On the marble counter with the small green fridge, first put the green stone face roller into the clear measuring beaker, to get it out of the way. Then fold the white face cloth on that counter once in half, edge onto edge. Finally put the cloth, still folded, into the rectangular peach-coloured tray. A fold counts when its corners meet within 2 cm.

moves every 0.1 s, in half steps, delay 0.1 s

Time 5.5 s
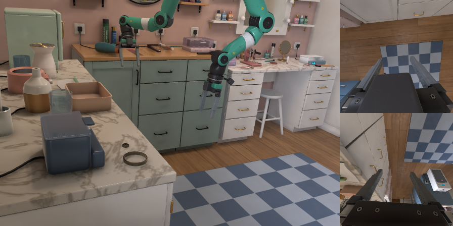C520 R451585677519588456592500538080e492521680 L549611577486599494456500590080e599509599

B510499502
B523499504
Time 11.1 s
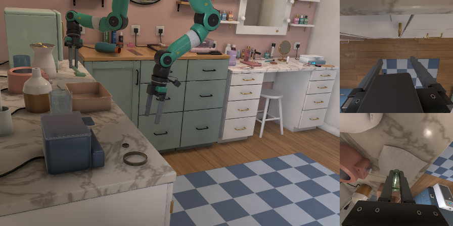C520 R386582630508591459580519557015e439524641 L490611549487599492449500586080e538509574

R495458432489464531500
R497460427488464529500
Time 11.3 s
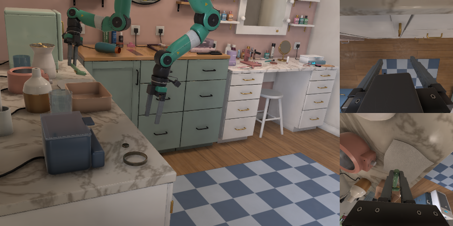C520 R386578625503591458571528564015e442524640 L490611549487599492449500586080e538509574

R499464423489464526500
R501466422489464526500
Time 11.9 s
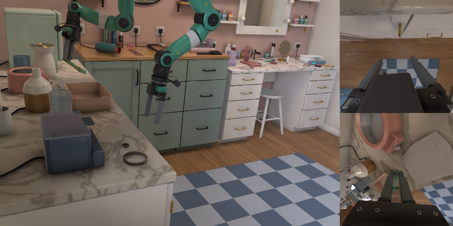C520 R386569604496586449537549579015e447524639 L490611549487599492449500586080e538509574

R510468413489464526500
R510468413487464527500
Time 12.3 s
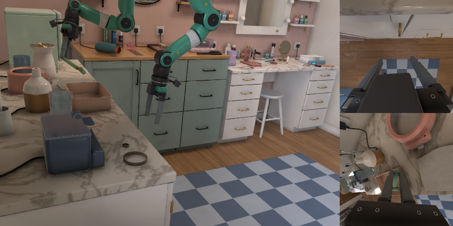C520 R388563589494582443510557581015e447524640 L490611549487599492449500586080e538509574

R514466408489464526500
R516464407490464528500
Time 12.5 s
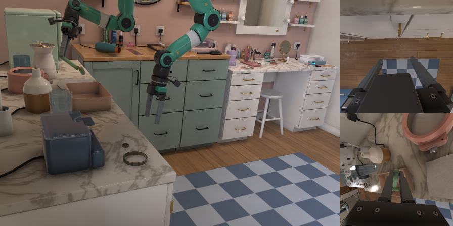C520 R389560579495579439492561579015e446524639 L490611549487599492449500586080e538509574

R517464409488466529500
R519462408487464530500
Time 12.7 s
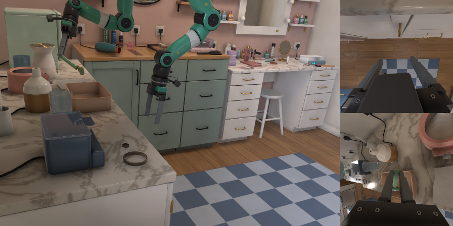C520 R391557573495577437482561577015e445524639 L490611549487599492449500586080e538509574

R520462407487466530500
R522462406487466530500
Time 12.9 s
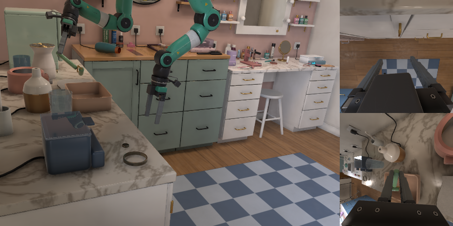C520 R392554565494575434468562572015e444524638 L490611549487599492449500586080e538509574

R523462408487466530500
R525462407487466530500
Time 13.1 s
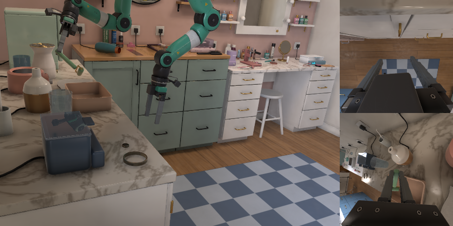C520 R395551557495571430455561566015e442524636 L490611549487599492449500586080e538509574

R527462406487466530500
R528462405487468530500
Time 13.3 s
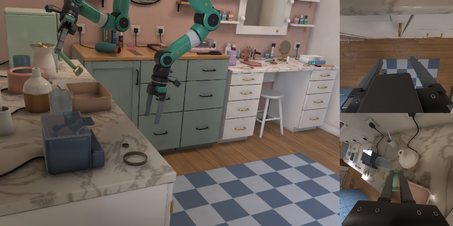C520 R398547546496567426440558556015e439523632 L490611549487599492449500586080e538509574

R528462405485468531500
R529462407485468531500
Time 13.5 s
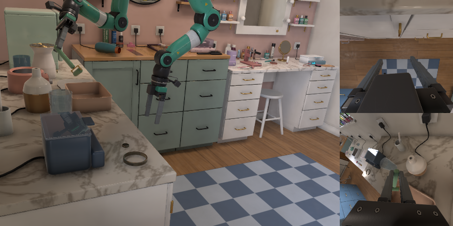C520 R400543538498564423430554547015e438523628 L490611549487599492449500586080e538509574

R530464409485468531500
R530466409485468531500
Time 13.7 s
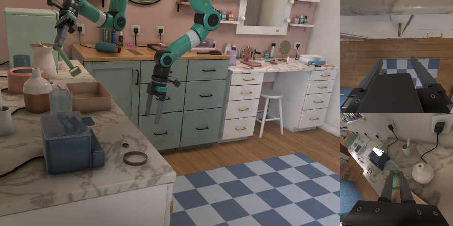C520 R402541532499561421423550540015e437522627 L490611549487599492449500586080e538509574

R531470410486468533500
R531474410486470533500
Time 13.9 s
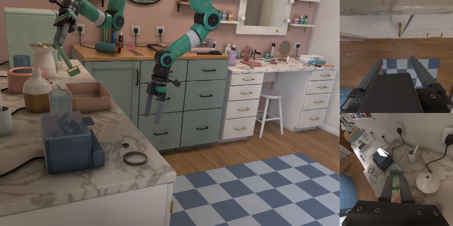C520 R405538524501558418415544530015e436521623 L490611549487599492449500586080e538509574

R531480415487470534500
R531484418488472533500
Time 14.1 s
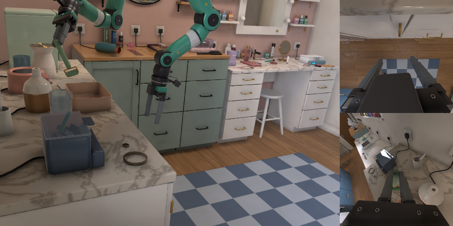C520 R409536516503554416409536520015e434520618 L490611549487599492449500586080e538509574

R526492427489474535500
R524500435491476534500
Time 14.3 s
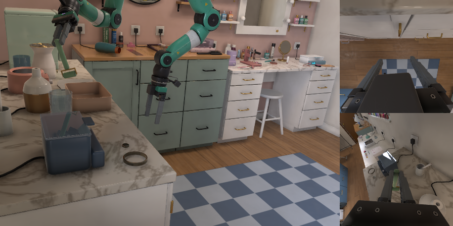C520 R412534509506552414404527510015e434519614 L490611549487599492449500586080e538509574

R518508449492480532500
R513512461495484528500
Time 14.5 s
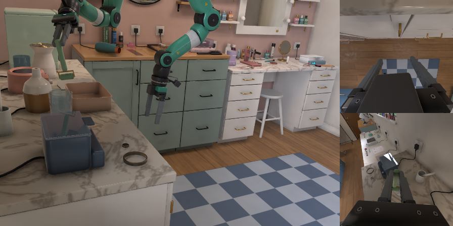C520 R414534503507549413401517502015e434517610 L490611549487599492449500586080e538509574

R508514473496488522500
R507514483498490517500
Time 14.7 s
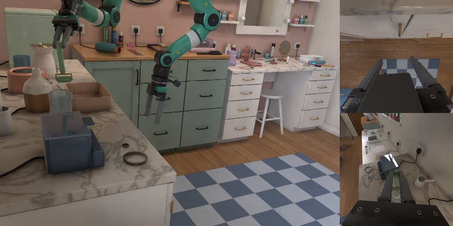C520 R416535499507548413400508496015e434516608 L490611549487599492449500586080e538509574

hold
R501504497500498504500
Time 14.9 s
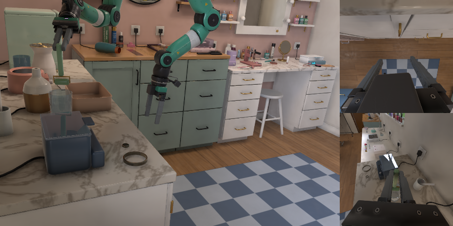C520 R416536497507548413400502493015e434516607 L490611549487599492449500586080e538509574

R499502498
hold
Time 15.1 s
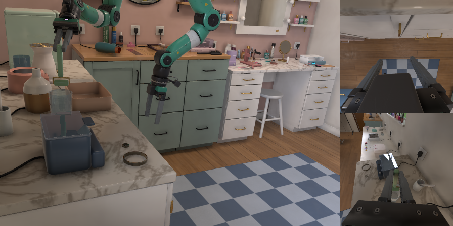C520 R416537497507548413400500492015e434515607 L490611549487599492449500586080e538509574

hold
R497516499
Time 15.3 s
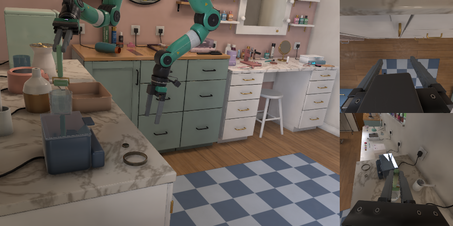C520 R416537497507548413400500492015e434515607 L490611549487599492449500586080e538509574

R495534498
R493556499
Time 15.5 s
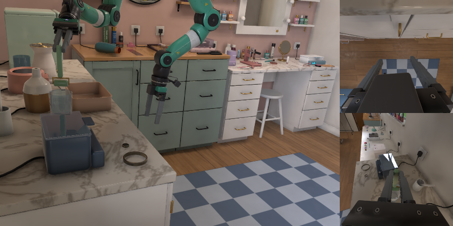C520 R416537496507548413400500492015e434515607 L490611549487599492449500586080e538509574

R496570500
R498578501
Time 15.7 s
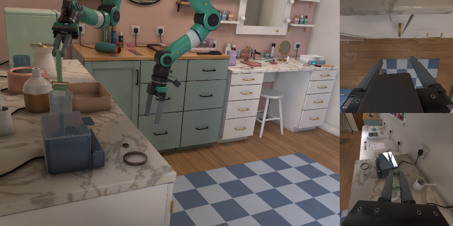C520 R416542496507548413400500492015e433515607 L490611549487599492449500586080e538509574

R500578500
R500574500
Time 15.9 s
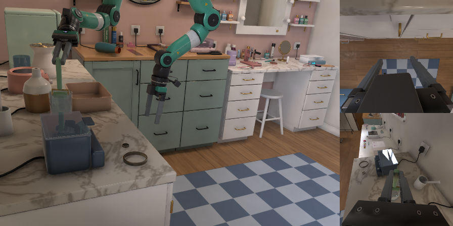C520 R416549496507548412400500492015e433515607 L490611549487599492449500586080e538509574

R500568500
R499560503
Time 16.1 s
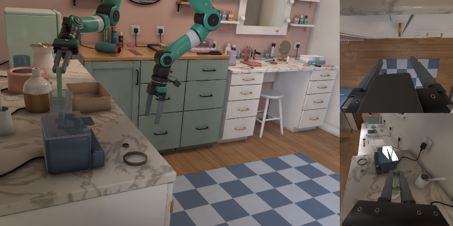C520 R416555496507548412400500492015e433515606 L490611549487599492449500586080e538509574

R498554501
R498546501
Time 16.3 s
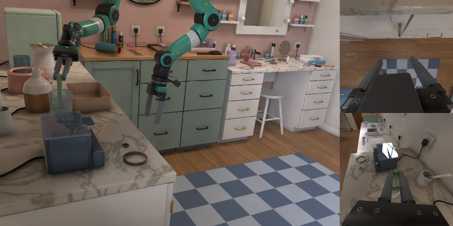C520 R416561496507548412400500492015e433514605 L490611549487599492449500586080e538509574

R498540501
R500530500
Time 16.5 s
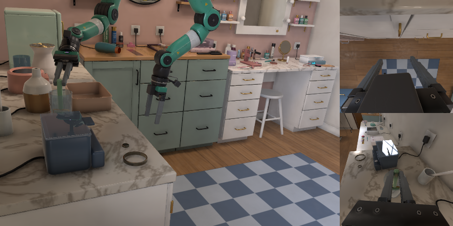C520 R416565496507548412400500492015e432513603 L490611549487599492449500586080e538509574

R500526500
hold
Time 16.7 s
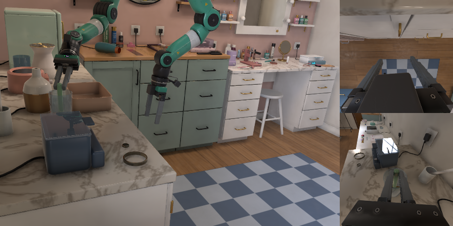C520 R416568496507548413400500492015e431512602 L490611549487599492449500586080e538509574

hold
hold
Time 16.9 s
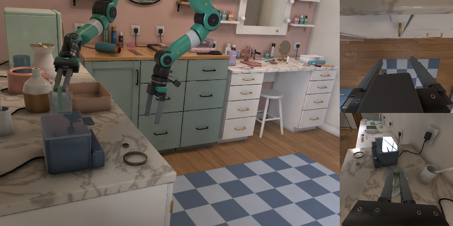C520 R416570496507548413400500492015e431511600 L490611549487599492449500586080e538509574

R500500500
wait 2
R500500500500500500517
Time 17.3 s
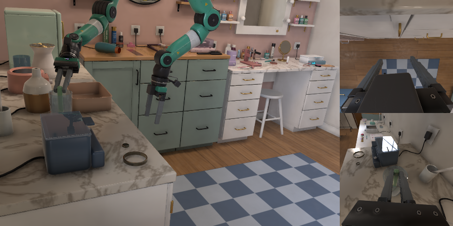C520 R416570496507548413400500492015e431511600 L490611549487599492449500586080e538509574

hold
hold
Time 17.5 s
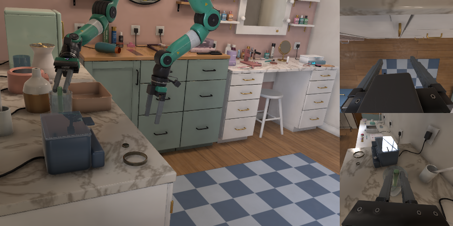C520 R416570496507548413400500492027e431511600 L490611549487599492449500586080e538509574

hold
R501498502
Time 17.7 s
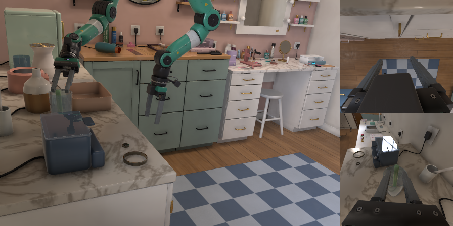C520 R416570496507548413400500492032e431511600 L490611549487599492449500586080e538509574

R499486512
R498470526500498500500
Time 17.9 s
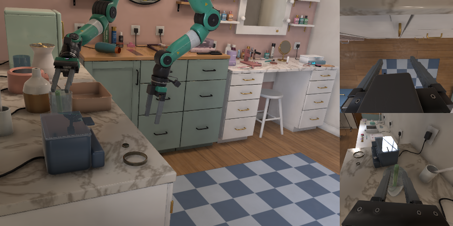C520 R416570496507548413400500492032e431511600 L490611549487599492449500586080e538509574

R496454548500494500500
R495448566501488502500
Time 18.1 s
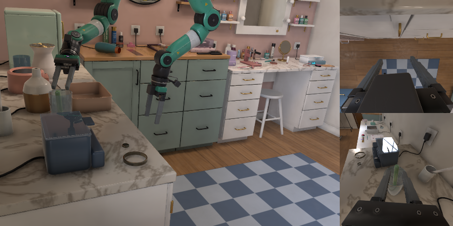C520 R415567499508548413400500491032e432514604 L490611549487599493449500586080e538509574

R494462594505484504500
R492484616509480509500
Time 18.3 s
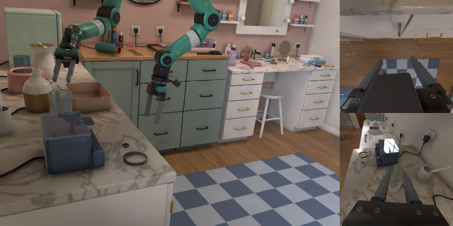C520 R415562505510549413401499488032e433517610 L490611549487599493449500586080e538509574

R491506632514480509500
R492520636514482509500
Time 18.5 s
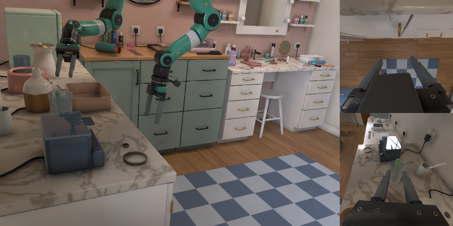C520 R414561516514552416402497482032e435520618 L490611549487599493449500586080e538509574

R493530638514486506500
R496534636516488505500
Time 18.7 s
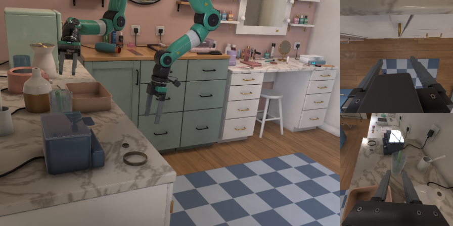C520 R413563528516556419403495477032e437522625 L490611549487599493449500586080e538509574

R498534635516490505500
R499532637516490505500
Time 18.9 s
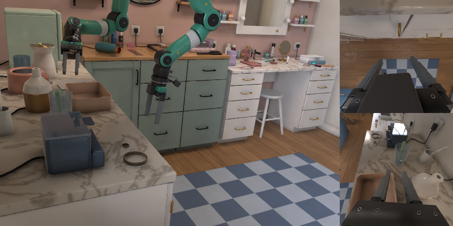C520 R412566540518560422404495474032e440523632 L490611549487599493449500586080e538509574

R500532639517492507500
R501530638519492506500
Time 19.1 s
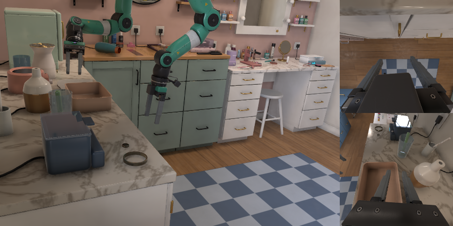C520 R411569552519564425404495471032e444524637 L490611549487599493449500586080e538509574

R501528638520494507500
R502526640522494507500
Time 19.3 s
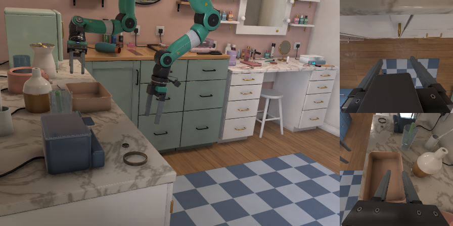C520 R411571564519568429405494469032e448524640 L490611549487599493449500586080e538509574

R502526640523494508500
R503524641524494507500
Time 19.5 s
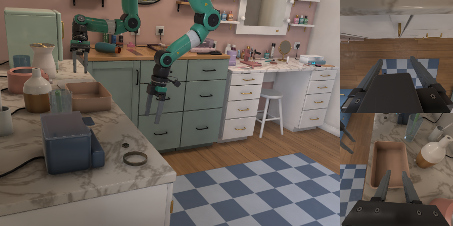C520 R411573577518573434406494468032e453524642 L490611549487599493449500586080e538509574

R503524641525496509500
R503522641527496508500
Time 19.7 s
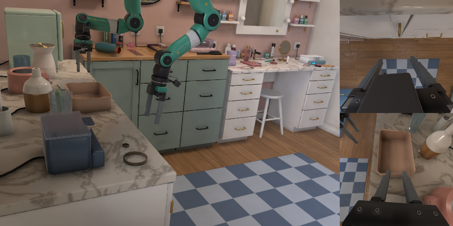C520 R411575589517578440406494466032e457523643 L490611549487599493449500586080e538509574

R507524639527496508500
R507524635528498505500
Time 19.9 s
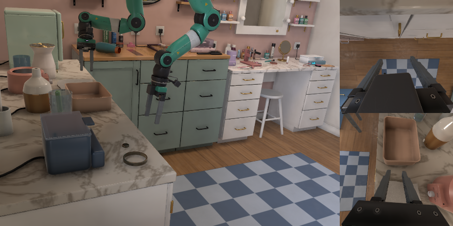C520 R411577602515583446407494465032e460523641 L490611549487599493449500586080e538509574

R505528622525498505500
R500532605522498504500
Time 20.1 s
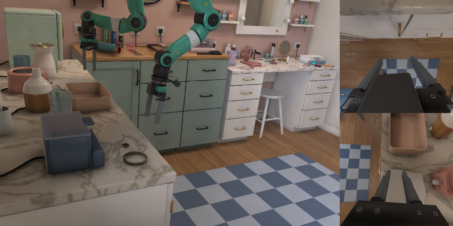C520 R412579613513587452407494464032e462523639 L490611549487599493449500586080e538509574

R493536581519496506500
R490534558514496506500
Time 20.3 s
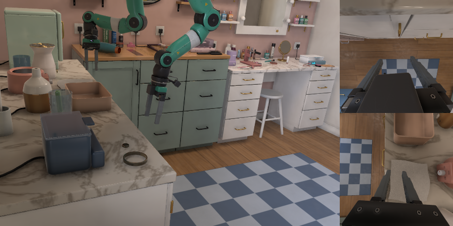C520 R411582622512590458407495464032e462523636 L490611549487599493449500586080e538509574

R492524532
hold
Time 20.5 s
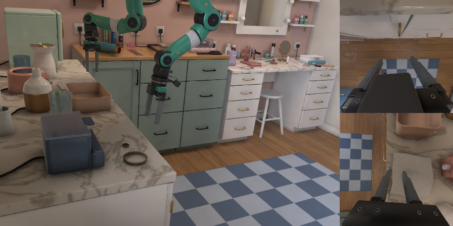C520 R410585627511592461407495463032e461523636 L490611549487599493449500586080e538509574

R497504504
hold
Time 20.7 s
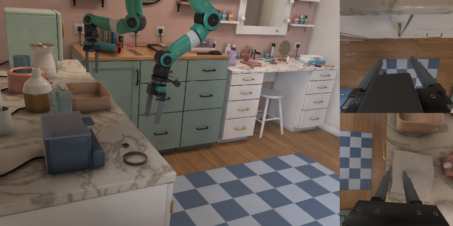C520 R410586628510592462408495462032e460523636 L490611549487599492449500586080e538509574

hold
R501516497
